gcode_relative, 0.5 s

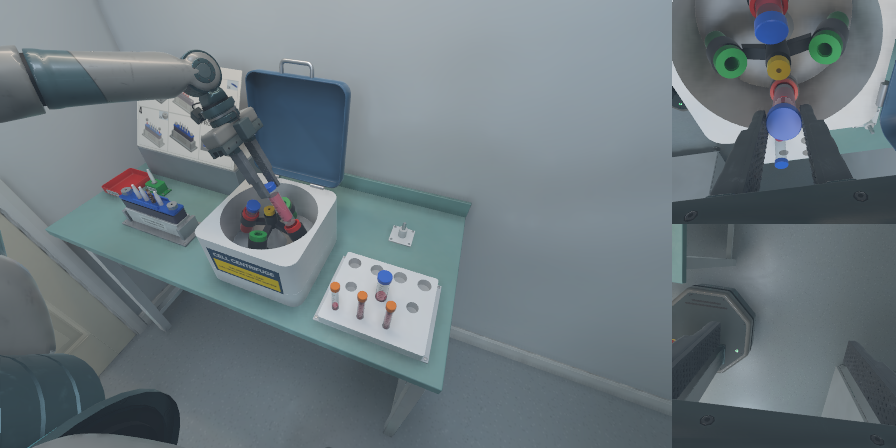R 417 -435 480, 0 0 -100, 0 -100 0, 128. L 583 368 259, -1 -42 -91, 100 -3 0, 34. Base. Head 21 45. Camera 130 29 687, 66 25 -71, 35 -94 0

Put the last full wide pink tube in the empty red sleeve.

T2 G91 G1 X-0.8 Y-19.7 Z-43.8 A0.0 B0.0 C0.0 S27.9
